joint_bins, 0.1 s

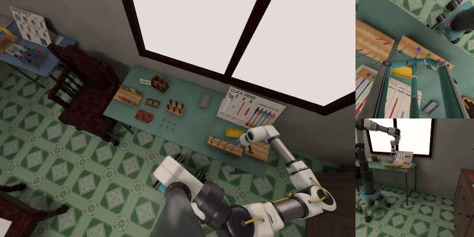R joints 72 45 -98 96 -106 71 128, 468 -165 920, 0 0 -100, -29 96 0, 0, tips 0 -4 199, 5 4 199, -4 0 199. Torso joints 540. Base. Head 39 69. Camera 19 28 2039, 28 23 -93, 63 -78 0

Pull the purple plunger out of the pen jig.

130 129 129 130 129 130 128 0 128 126 129 131 130 130 126 130 130 128 128 128 128 128 128
